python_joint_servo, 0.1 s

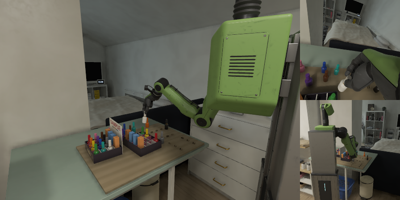R joints 16 19 114 -93 53, 551 -287 1014, 23 17 -96, 68 -73 3, 7, tips 15 35 124, 23 57 125, 6 57 125, -10 43 56. Torso joints 794. Base. Camera 41 558 1310, 48 -85 -22, -87 -49 0
arm.servo_j([0.286, 0.335, 1.990, -1.626, 0.926])
arm.gripper.move(0.007)
arm.move_thumb(0.015, 0.035, 0.124)
arm.move_index(0.023, 0.057, 0.125)
arm.move_middle(0.006, 0.057, 0.125)
arm.move_ring(-0.010, 0.043, 0.056)
torso.move(0.794)
base.move(0.000, 0.000, 0.000)

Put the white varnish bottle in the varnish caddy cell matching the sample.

arm.servo_j([0.310, 0.216, 1.958, -1.575, 0.789])
arm.gripper.move(0.000)
arm.move_thumb(0.016, 0.041, 0.122)
arm.move_index(0.023, 0.054, 0.124)
arm.move_middle(0.006, 0.054, 0.124)
arm.move_ring(-0.010, 0.042, 0.057)
